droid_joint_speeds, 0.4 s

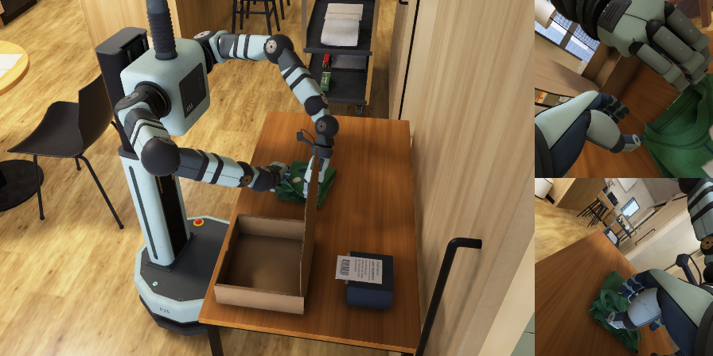R joints 109 47 44 107 4 -29 -107, 441 -89 873, 0 32 -95, 2 95 32, 39, tips 13 14 105, 17 65 105, 3 65 106, -11 66 102. L joints 107 -7 36 59 1 -41 -75, 553 -87 870, 0 7 -100, 0 100 7, 40, tips 12 -13 104, 18 -65 105, 3 -66 106, -10 -66 102. Torso joints 693. Base. Camera 882 -1146 1869, -31 69 -65, 92 38 -4

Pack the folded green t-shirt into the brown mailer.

[0.30, -0.22, 0.04, 0.09, 0.30, 0.10, 0.26, 0.51, 0.000, 0.000, 0.000, 0.000, 0.000, 0.000, 0.000, 0.000, 0.000, 0.000, 0.000, 0.000, 0.14, 0.21, 0.05, 0.24, -0.09, 0.05, 0.00, 0.49, 0.000, 0.000, 0.000, 0.000, 0.000, 0.000, 0.000, 0.000, 0.000, 0.000, 0.000, 0.000, 0.000, 0.000, 0.000, 0.000]
